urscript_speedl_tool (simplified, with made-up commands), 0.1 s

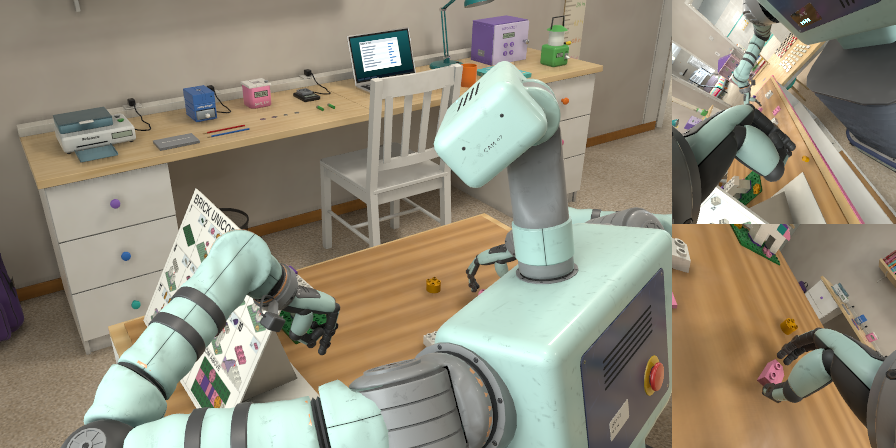R 289 762 1191, -2 100 1, -84 -2 54, 40, tips 13 14 104, 20 66 106, 5 66 105. L -44 586 775, 3 100 1, -84 3 -54, 0, tips 18 -37 67, 15 -40 105, 5 -37 63. Base. Camera 797, -2 45 89, 100 4 0

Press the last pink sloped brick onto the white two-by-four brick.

right: speedl(in_tool([-0.003, -0.001, 0.044, 0.00, 0.00, 0.00]), a=5)
right: rq_move(126)
right: set_thumb([0.000, 0.000, 0.000])
right: set_index([0.000, 0.000, 0.000])
right: set_middle([0.000, 0.000, 0.000])
left: speedl(in_tool([0.000, 0.000, 0.000, 0.00, 0.00, 0.00]), a=5)
left: rq_move(255)
left: set_thumb([0.000, 0.000, 0.000])
left: set_index([0.000, 0.000, 0.000])
left: set_middle([0.000, 0.000, 0.000])
set_base([0.000, 0.000, 0.00])
